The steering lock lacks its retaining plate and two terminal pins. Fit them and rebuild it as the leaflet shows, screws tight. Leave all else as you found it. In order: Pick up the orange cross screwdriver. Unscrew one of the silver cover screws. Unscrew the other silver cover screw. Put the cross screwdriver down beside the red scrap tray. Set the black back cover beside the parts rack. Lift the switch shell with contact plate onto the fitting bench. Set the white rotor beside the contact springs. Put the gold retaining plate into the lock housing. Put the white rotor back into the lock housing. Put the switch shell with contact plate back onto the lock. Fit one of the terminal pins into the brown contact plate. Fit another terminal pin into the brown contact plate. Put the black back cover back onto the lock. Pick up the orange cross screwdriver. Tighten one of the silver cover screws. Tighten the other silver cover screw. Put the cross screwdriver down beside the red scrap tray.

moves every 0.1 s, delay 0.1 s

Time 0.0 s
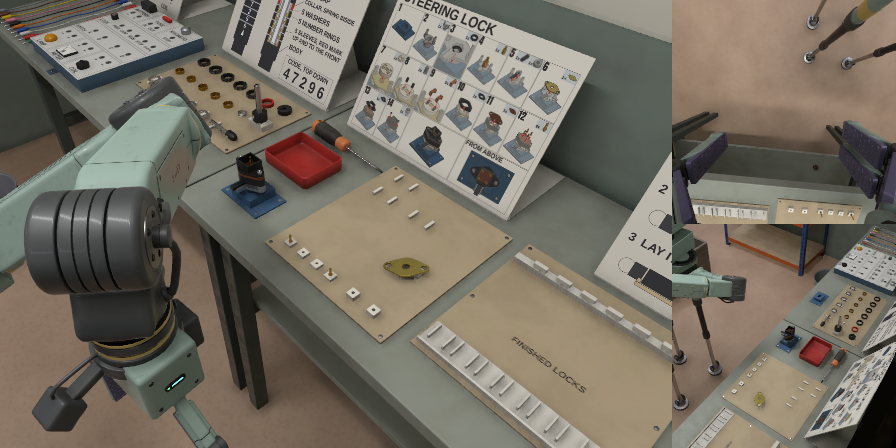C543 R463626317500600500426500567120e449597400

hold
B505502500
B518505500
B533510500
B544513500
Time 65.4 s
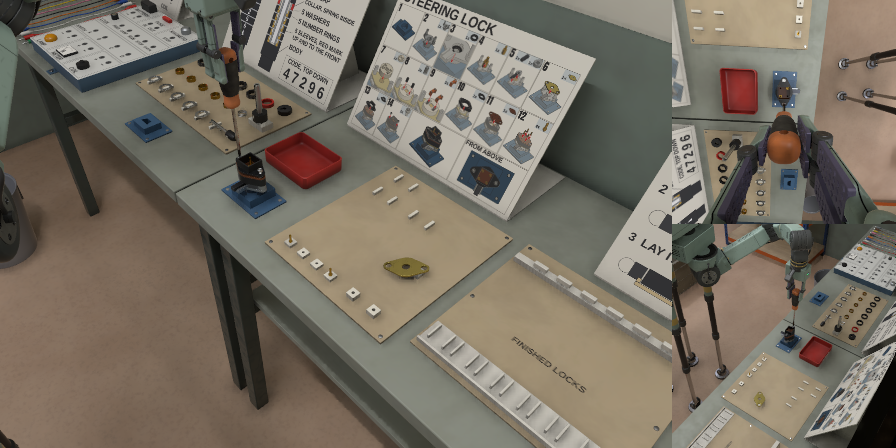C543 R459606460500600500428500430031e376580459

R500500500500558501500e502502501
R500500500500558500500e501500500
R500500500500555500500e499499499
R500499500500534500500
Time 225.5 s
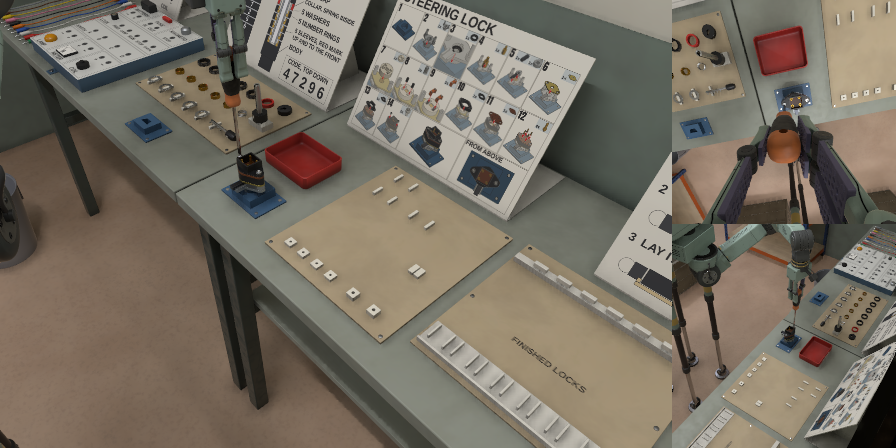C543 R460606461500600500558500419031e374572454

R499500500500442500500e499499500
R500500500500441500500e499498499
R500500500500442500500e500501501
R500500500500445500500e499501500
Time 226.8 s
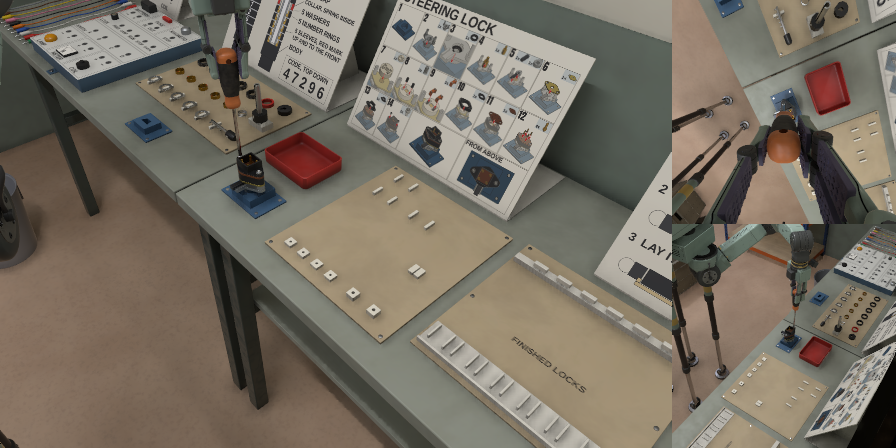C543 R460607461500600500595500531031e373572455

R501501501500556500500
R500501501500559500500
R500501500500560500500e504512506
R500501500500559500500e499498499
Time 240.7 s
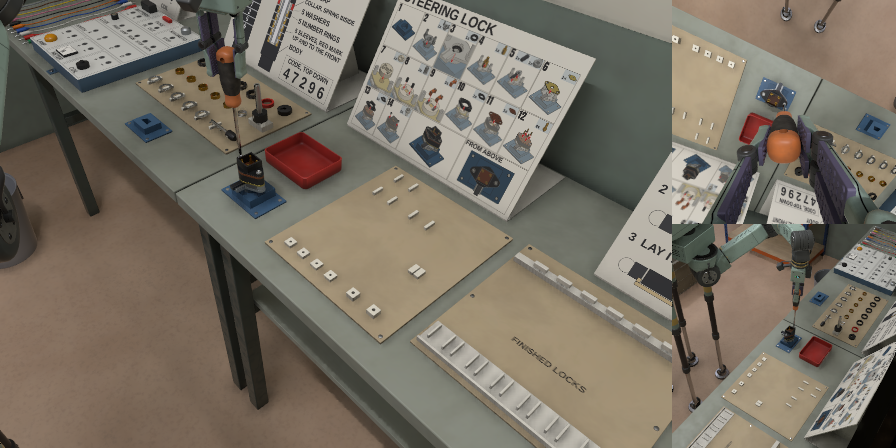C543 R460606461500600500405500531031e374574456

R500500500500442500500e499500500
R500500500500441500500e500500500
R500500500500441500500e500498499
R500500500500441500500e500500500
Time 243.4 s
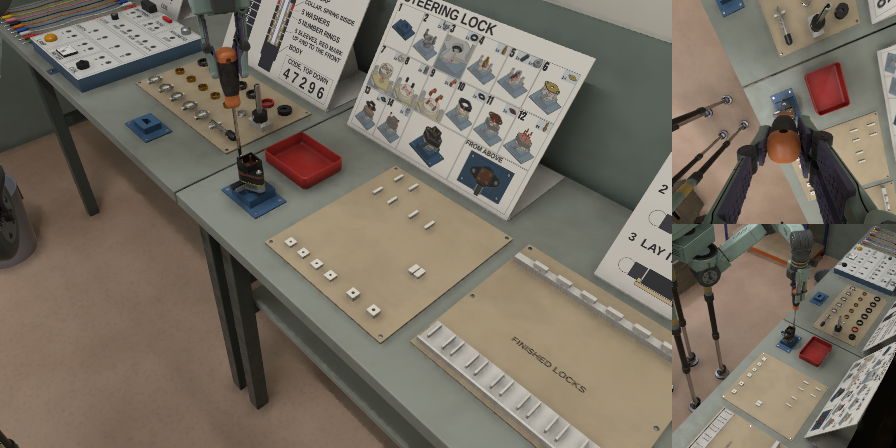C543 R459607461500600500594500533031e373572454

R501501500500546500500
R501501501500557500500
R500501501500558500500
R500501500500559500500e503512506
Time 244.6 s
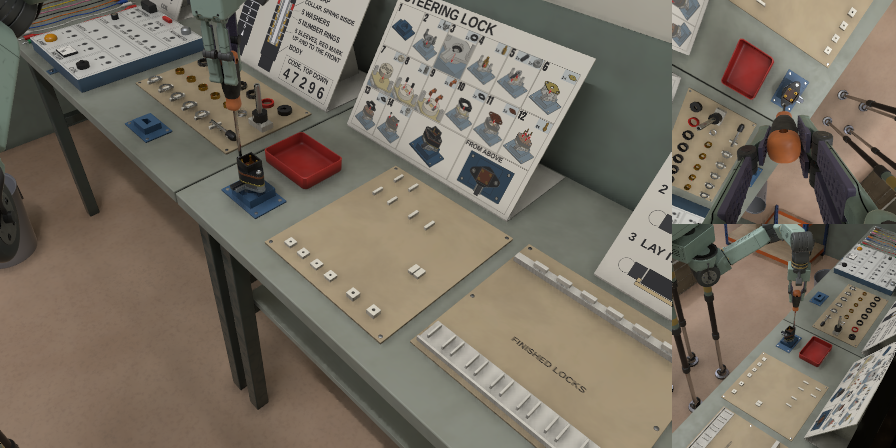C543 R460608461500600500460500408031e376581459

R500501500500560500500e501501501
R500501500500559500500e500500500
R500501500500560500500e499500500
R500501500500558500500e500502501
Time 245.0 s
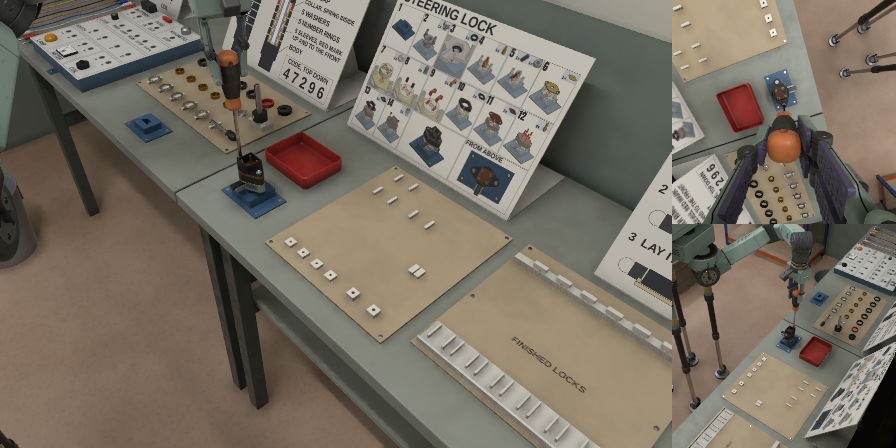C543 R460608461500600500404500472031e376581459

R500501500500558500500e499500500
R500501500500559500500e500503501
R500501500500559500500e499501500
R500501500500560500500e501507503
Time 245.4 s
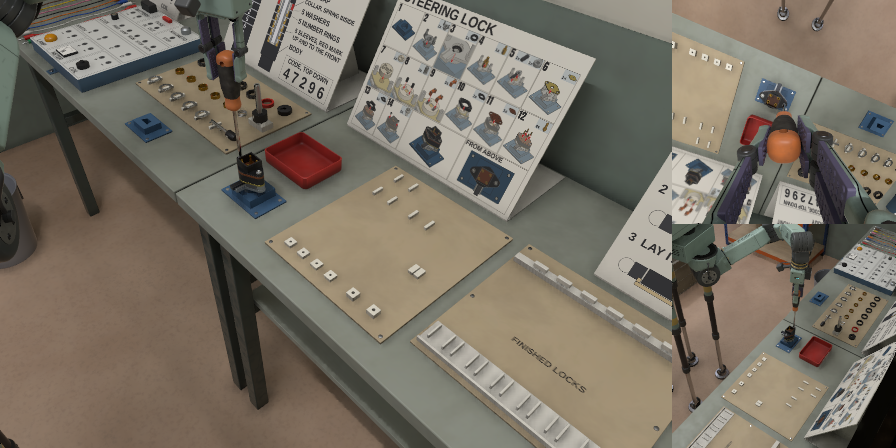C543 R460608461500600500417500555031e376581460

R500501500500554500500
R500498500500534500500
R500496500500509499500
R500495500500478499500
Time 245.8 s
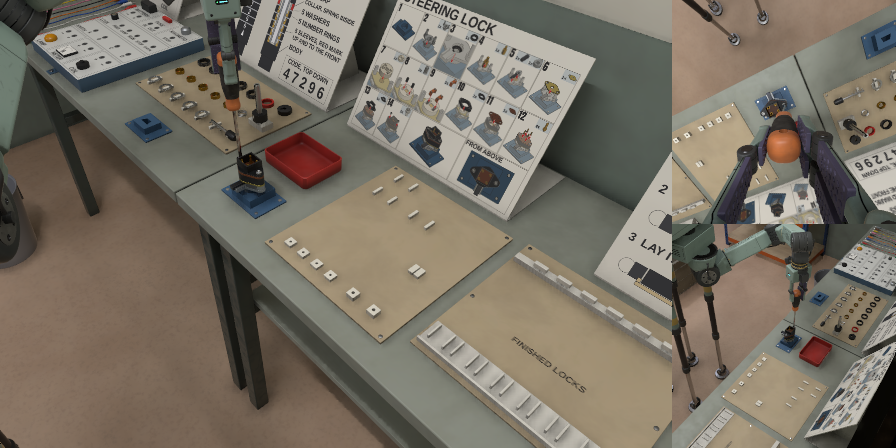C543 R460608461499600500475500597031e378585461

R500497500500454500500e493481491
R501499500500443500500
R500500500500441500500
R500500500500441500500e494483490
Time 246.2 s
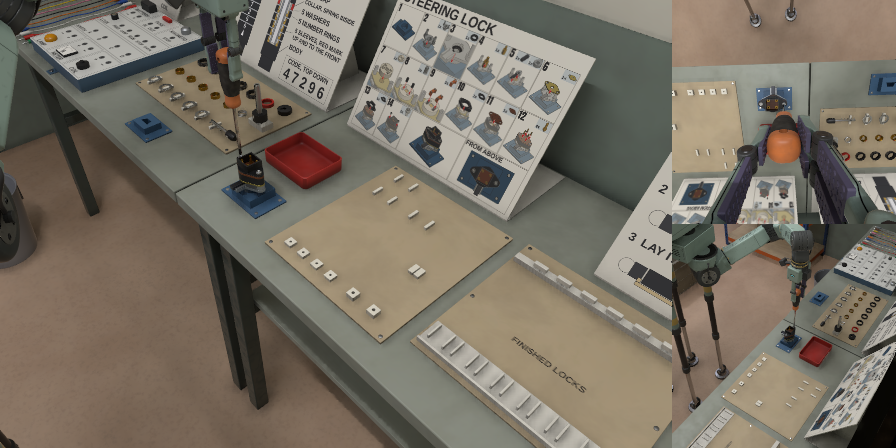C543 R460607461500600500428500570031e376579458

R500499500500441500500
R500499500500442500500e497491495
R500499500500441499500e499500500
R501500500500442499500e499499499
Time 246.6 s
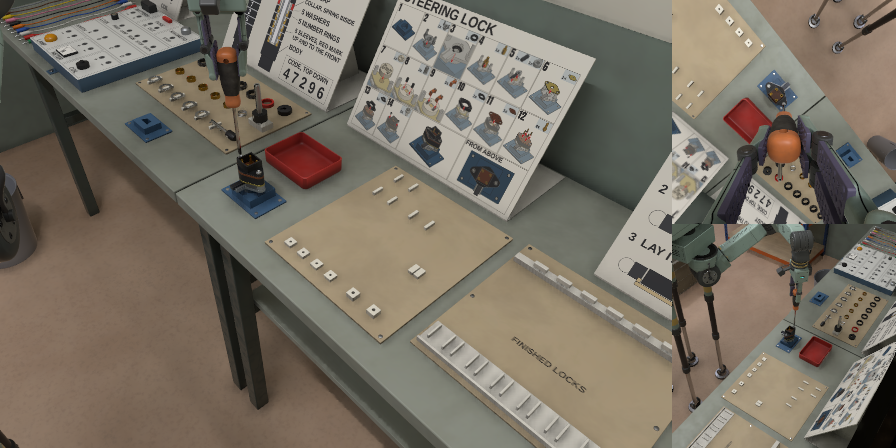C543 R460606461500600500401500489031e374572455

R500500501500441500500e500499499
R500500500500442500500e501500501
R500500500500442500500e500500500
R500500501500441500500e501501501
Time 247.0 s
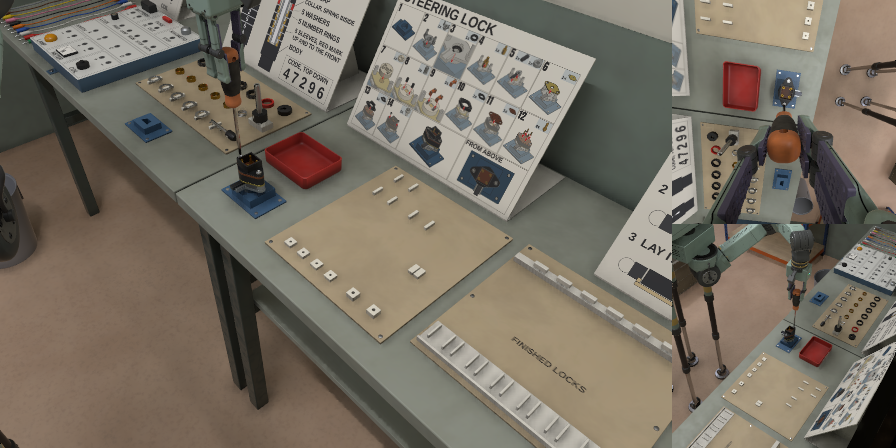C543 R460607461500600500444500417031e374572455

R500500501500440500500e500499499
R500500500500442500500e499498498
R499499500500441500500e500502501
R499499500500441500500e500503502
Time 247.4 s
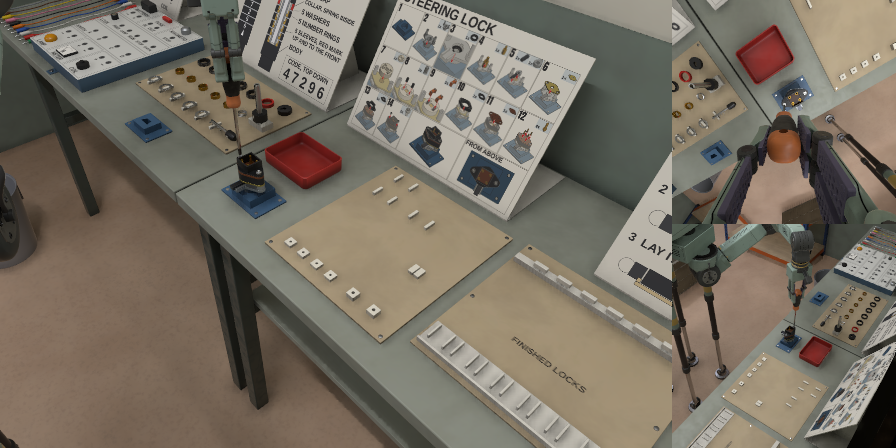C543 R460607461500600500527500404031e374572454

R500500500500441500500e499500500
R500500500500441500500e500501500
R500500500500442500500e499497498
R500500500500441500500e499501501
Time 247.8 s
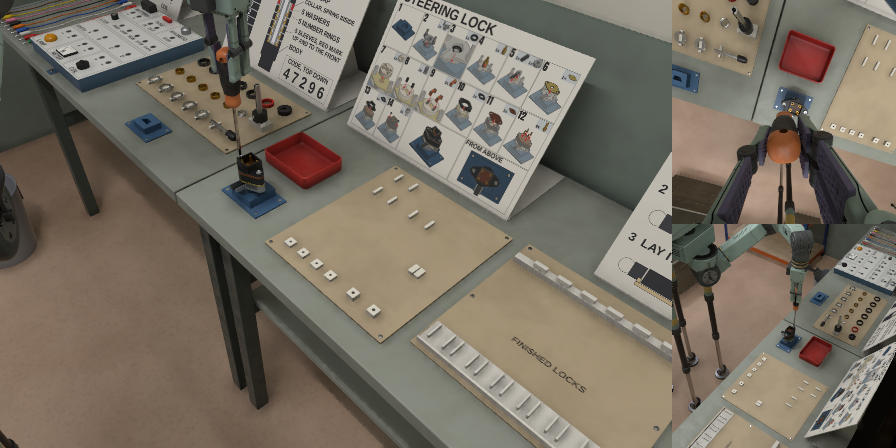C543 R460607461500600500592500460031e374572455

R499500499500445500500e499499500
R500500499500467500500
R500499500500488500500
R500499500
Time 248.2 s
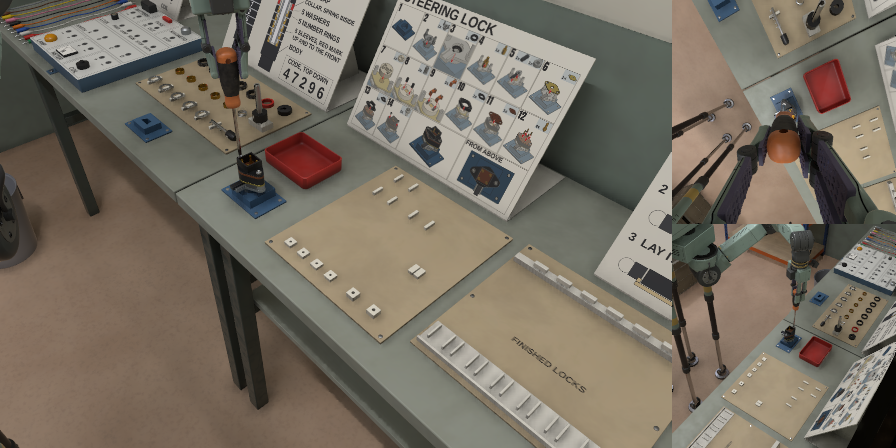C543 R460607461500600500595500530031e373571454

hold
hold
R500503500
R500505501500503500500
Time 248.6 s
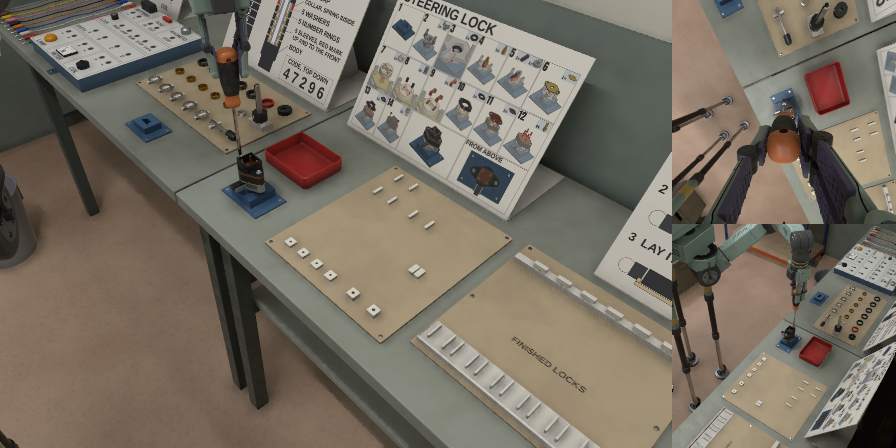C543 R460607461500600500595500532031e373571454

R500504501500522500500
R500501500500543500500
R501501500500553500500
R501501500500554500500
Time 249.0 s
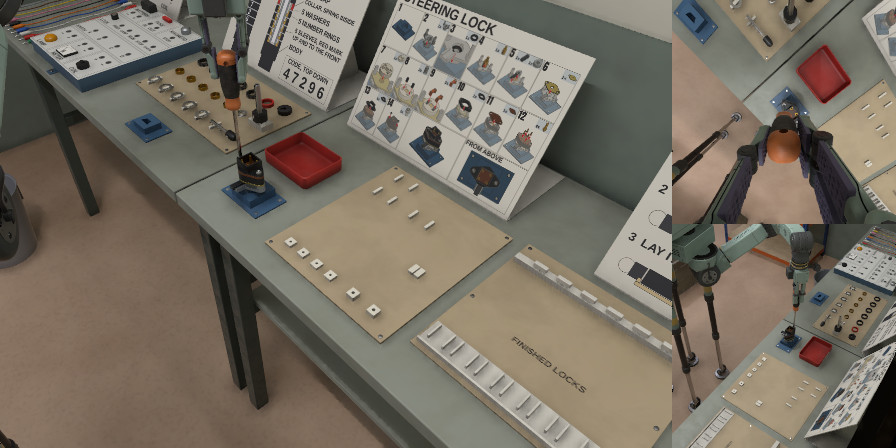C543 R460608461500600500600500491031e374575456

R500501500500554500500e504512506
R500501500500554500500e503509504
R500501500500554500500e500502501
R500501500500555500500e500500500
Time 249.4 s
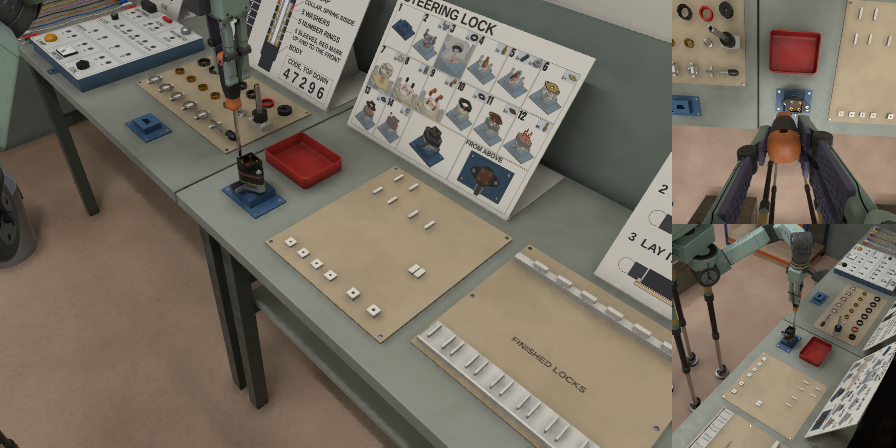C543 R460608461500600500562500422031e376581459

R500501500500554500500e499499499
R500501500500554500500e501502501
R500501500500554500500e501501501
R500501500500554500500e500498499
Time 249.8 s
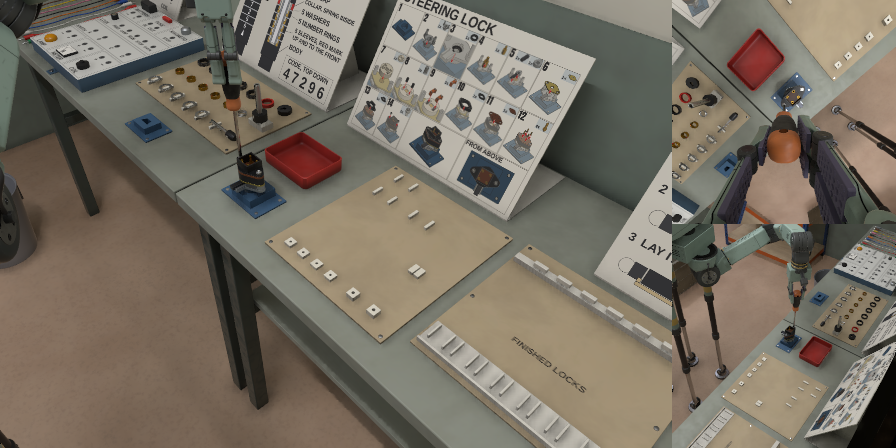C543 R460608461500600500486500401031e376581459

R500501500500554500500e500500500
R500501500500555500500e500500500
R500501499501554500500e501501501
R500501499501555500500e499498499
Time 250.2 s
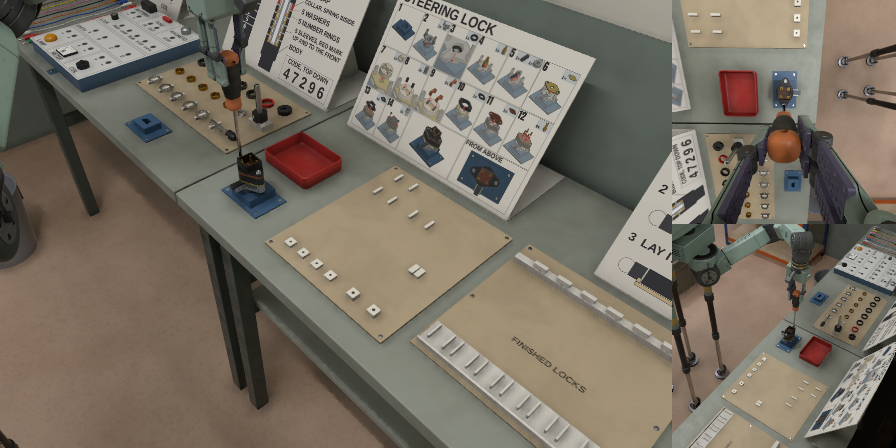C543 R460608461500600500419500441031e376581459

R500501500500556500500e501502501
R500501500500552500500e499499499
R500501500500533500500
Re498496498
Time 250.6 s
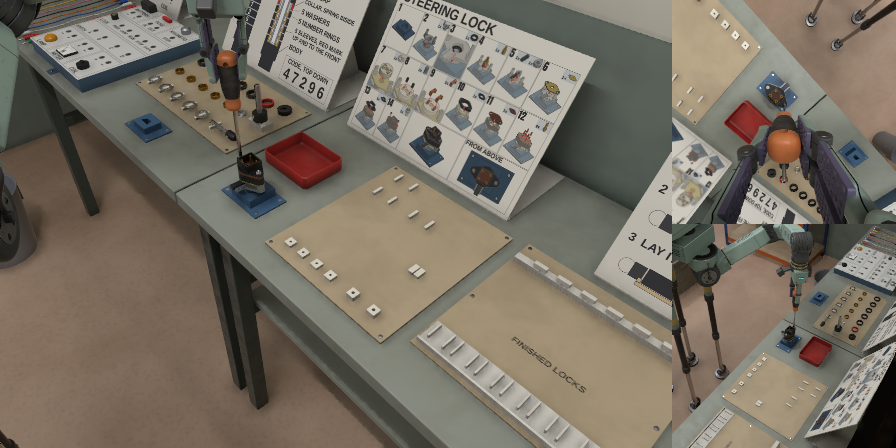C543 R460608460500600500401500512031e376581459

hold
R500501500500501500500
R500501500500504500500
R500501500500520500500
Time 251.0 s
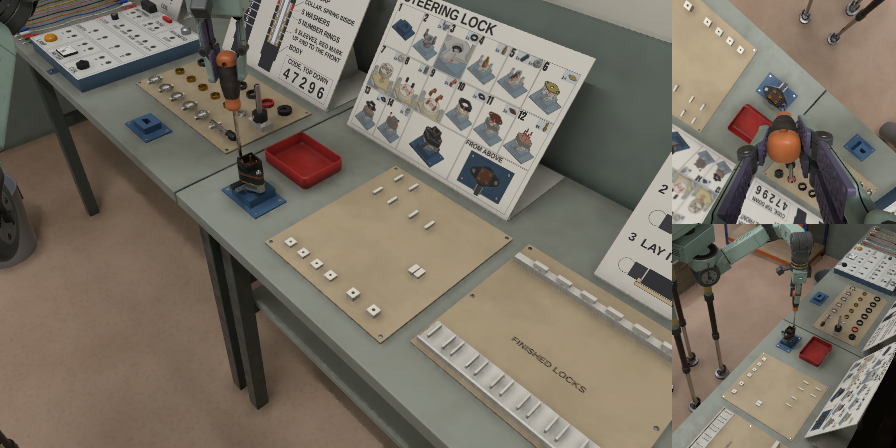C543 R460608460500600500401500516031e375580459

R500501500500537500500e501504502
R500501500500546500500e501502501
R500501500500547500500e500502501
R500501500500549500500e500503501
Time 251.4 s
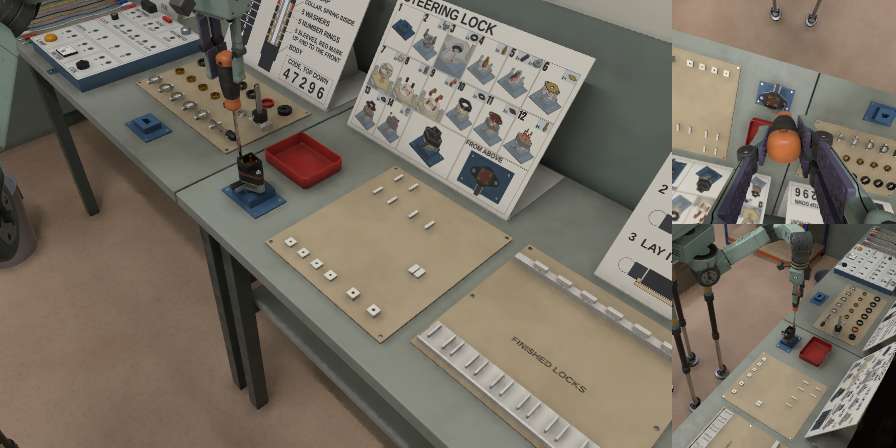C543 R460608461500600500422500562031e376581459

R500501500500546500500
R500501500500530500500
hold
hold
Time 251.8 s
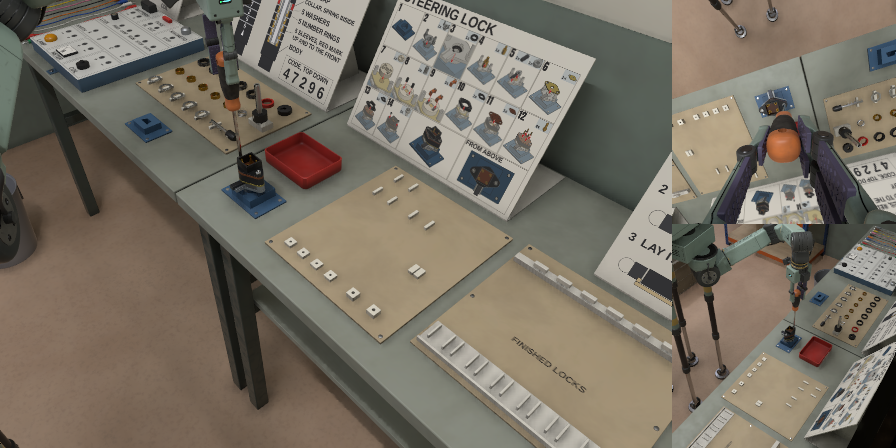C543 R460608461500600500461500592032e377583460

hold
hold
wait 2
R500495500
R501488500500501500500
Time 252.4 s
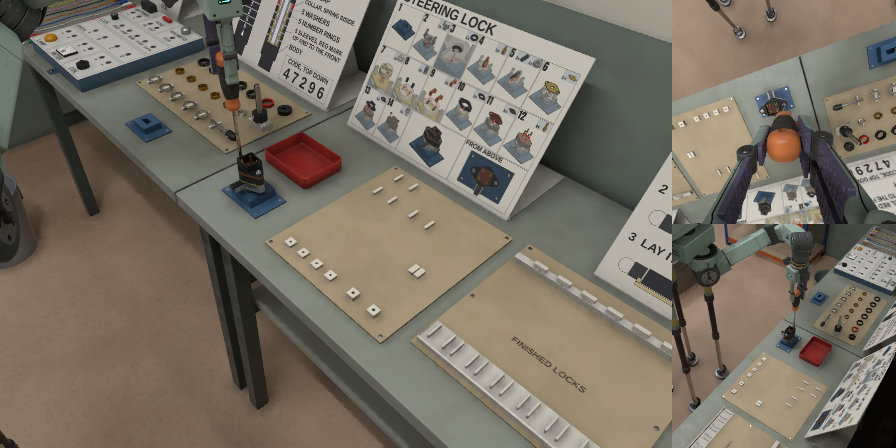C543 R460608461500600500461500592032e377583460

R505480502499497500500
R511474504498490500500
R524483510496476501500
R538508517493462502500
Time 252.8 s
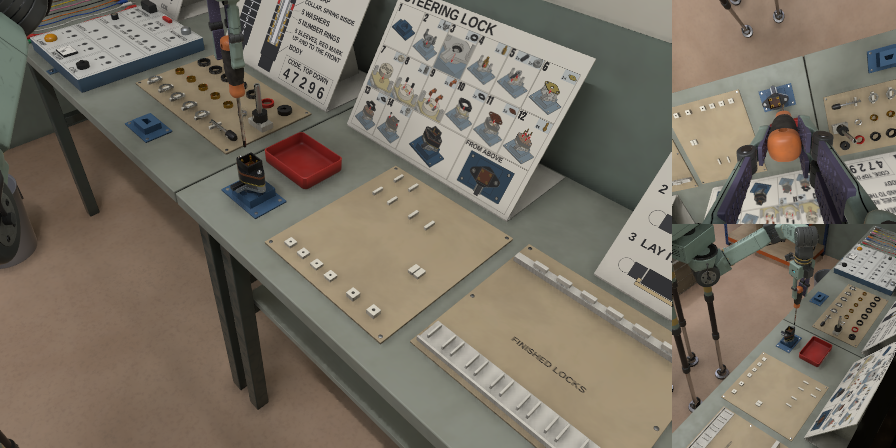C543 R463601462500600497452503588032e381580459

R547519522490454503500
R548519522490452502500
R548518522491451502500
R549519523491451502500
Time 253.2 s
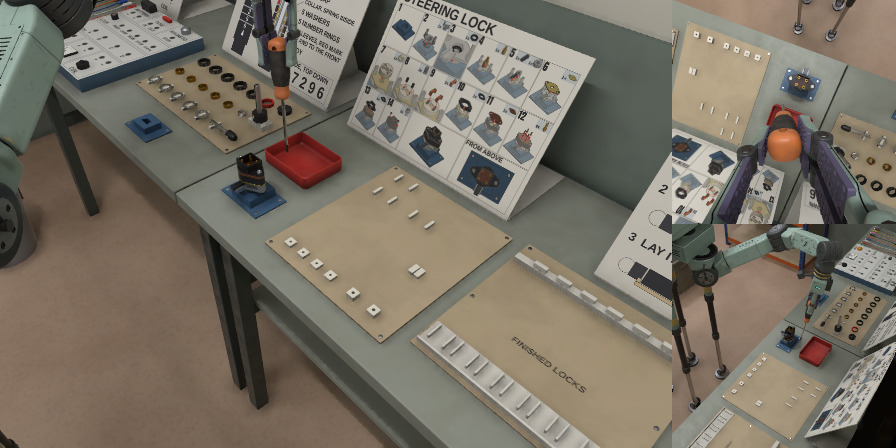C543 R483607470502598482408509538032e398579459

R548518522491452502500
R549518522491451502500
R547518522492452502500
R542519520492457502500
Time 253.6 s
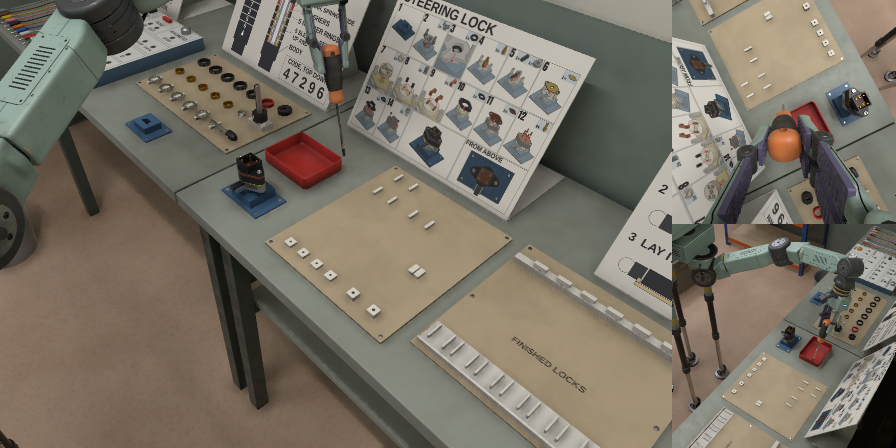C543 R503614479514595473405505468032e417584456

R531525515494469501500
R518531509497482500500
R507527504
R501519502500498500504
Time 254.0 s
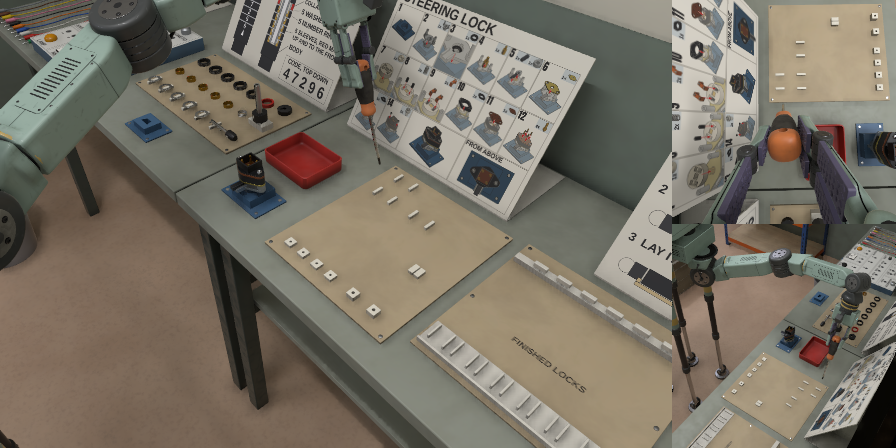C543 R515625484523594473425500434032e427590454

R497512503502499501500
R494507506503499502500
R490507510504500504500
R487510514505500506500e500496499
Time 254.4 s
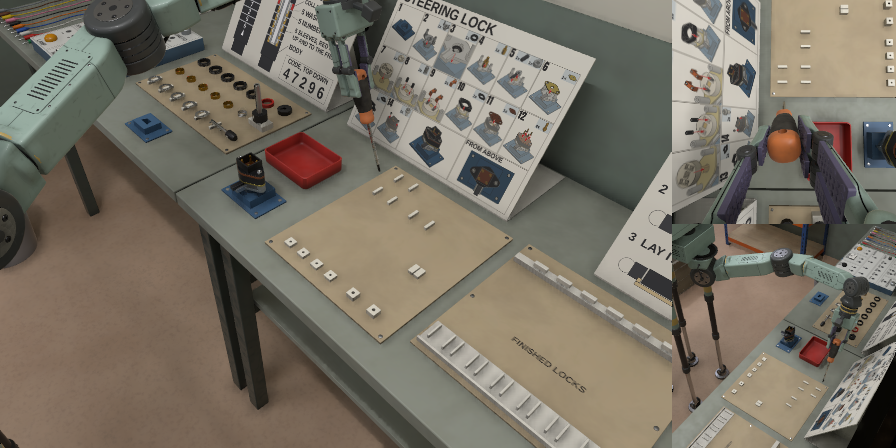C543 R513629486522595477425501434032e424592456

R485514517507500507500
R484517517508500508500
R484520517508500508500
R486521516509500508500
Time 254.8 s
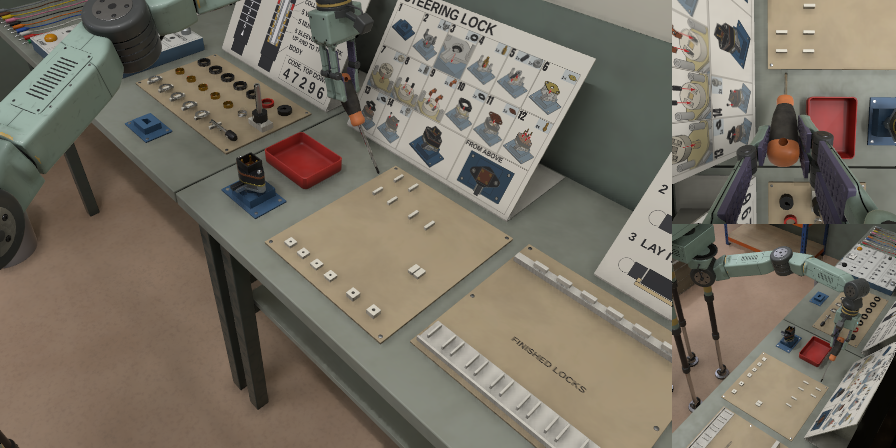C543 R507635493512598486425500434032e423591456

R486524515509500508500
R488525513508501508500
R489527512506500505500
R491529510503500503500
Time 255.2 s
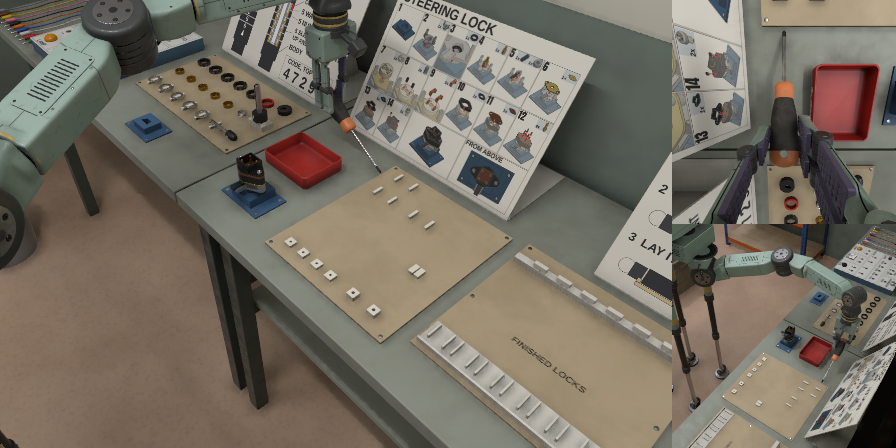C543 R501646500502600498425500434032e422593457

R492529508
R494527506
R496523504501500500500
R498518503
